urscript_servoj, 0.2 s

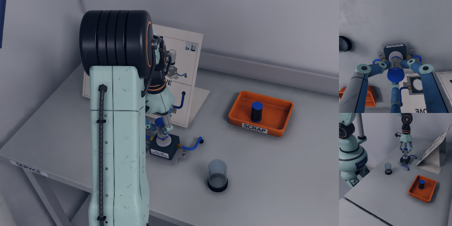R joints -21 22 107 -4 45 -30, 427 171 113, 0 0 -100, 58 81 0, 27, tips 0 -20 146, 19 10 146, -19 11 145. Torso joints 280. Base. Camera -215 -246 917, 61 37 -70, 43 -90 -10
servoj([-0.3741, 0.3830, 1.8617, -0.0704, 0.7769, -0.5252])
rq_move(207)
set_thumb([0.000, -0.020, 0.146])
set_index([0.019, 0.010, 0.146])
set_middle([-0.019, 0.011, 0.145])
set_torso([0.280])
set_base([0.000, 0.000, 0.0000])

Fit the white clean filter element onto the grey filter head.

servoj([-0.3739, 0.3879, 1.8639, -0.0710, 0.7699, -0.5247])
rq_move(234)
set_thumb([0.000, -0.006, 0.139])
set_index([0.001, -0.001, 0.136])
set_middle([-0.001, 0.002, 0.136])
